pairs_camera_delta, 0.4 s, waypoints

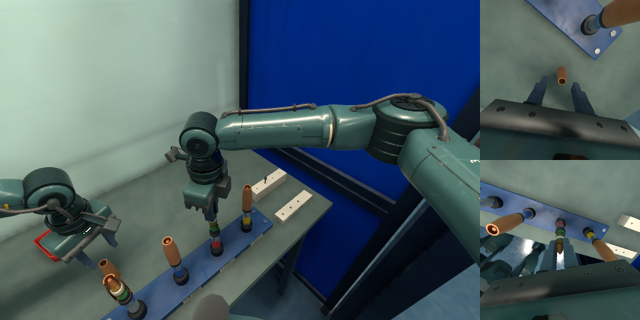R -65 119 493, 0 77 64, 30 -61 74, 13. L -314 210 491, 0 77 64, -43 58 -69, 46. Base. Camera 599, 0 -77 -64

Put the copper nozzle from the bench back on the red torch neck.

R: position x=+1 y=+1 z=+1 rotation rx=+0.0 ry=+0.1 rz=+0.1 grip=-7 | L: position x=-14 y=+15 z=+8 rotation rx=+0.0 ry=-1.2 rz=-1.0 | base forward=+0 left=+0 turn_left=+0.0
